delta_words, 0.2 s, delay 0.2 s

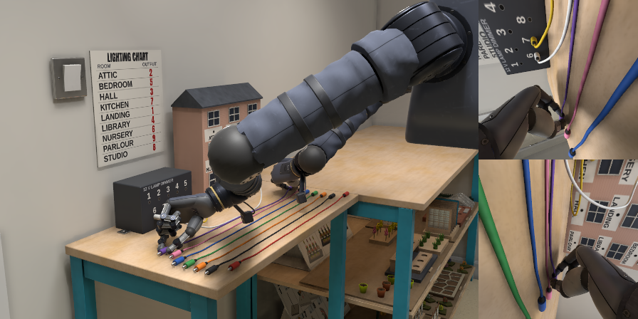R 148 408 1501, 31 57 76, -93 0 37, 0, tips 15 35 124, 16 57 126, 6 44 66, -10 40 59, -21 40 53. L -159 408 1025, -44 57 -69, 84 0 -54, 1, tips 15 -35 124, 16 -58 125, 7 -44 69, -10 -41 61, -21 -40 55. Base. Camera 1199, 0 21 98, 100 1 0

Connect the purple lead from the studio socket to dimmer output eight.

R left 2 up 8 near 1 tipnear 1 ccw 1 close 1t501509497i501490497m500501497r500501498l500501499 L left 1 up 11 cw 1 close 1t500495499i500505498m500500499r499499499l500500500 B500500500
